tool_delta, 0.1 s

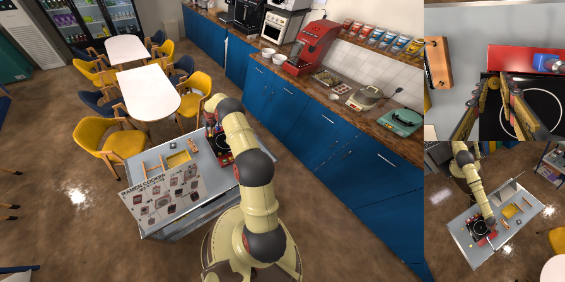R -13 910 743, 0 100 0, 87 0 49, 24. Base. Head -19 53. Camera 1013, 0 80 60, 100 0 0

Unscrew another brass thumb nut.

R500499500500500450491
